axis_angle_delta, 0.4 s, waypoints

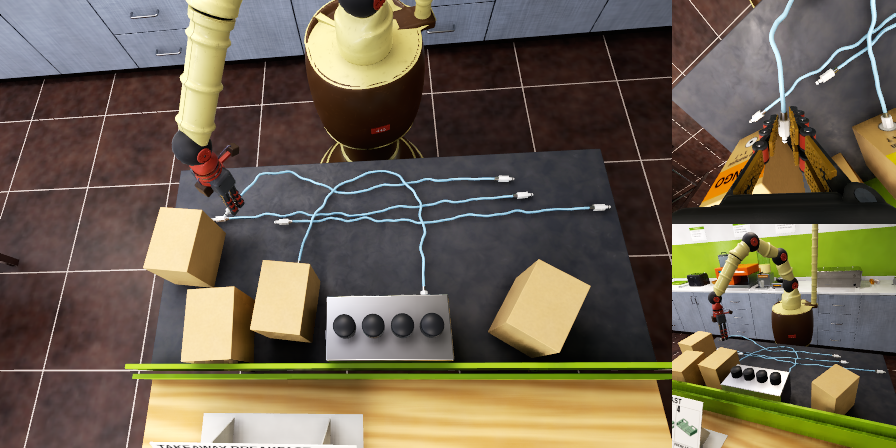R 393 -472 135, 3 -3 -100, 72 69 0, 17. Base. Camera 940 -187 1148, -38 -2 -93, 22 97 -11

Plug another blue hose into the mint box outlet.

position: 11.5 -2.8 -6.3; rotation: 0.00 -0.01 1.00 29.9; gripper: 0.0
base: 0.0 0.0 0.0
